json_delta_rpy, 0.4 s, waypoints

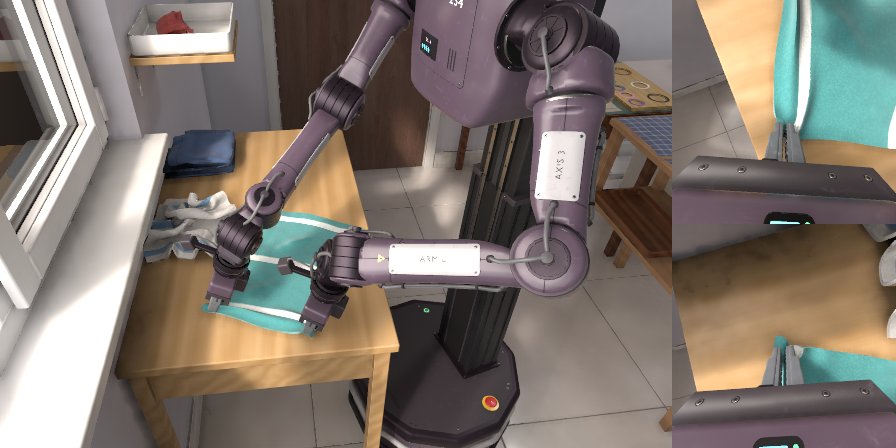R 607 3 778, 34 -16 -93, -42 -91 1, 5. L 441 136 783, 23 -19 -96, -64 -77 0, 3. Base. Camera 633 753 1577, -29 -72 -64, -93 37 0

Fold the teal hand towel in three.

{"right": {"position": {"x": -1.5, "y": -4.9, "z": -1.6}, "rotation": {"roll": 0.2, "pitch": 0.4, "yaw": -0.3}, "grip": 0.06}, "left": {"position": {"x": -0.4, "y": 0.3, "z": 0.1}, "rotation": {"roll": 0.3, "pitch": 0.0, "yaw": -0.3}, "grip": 0.00}}
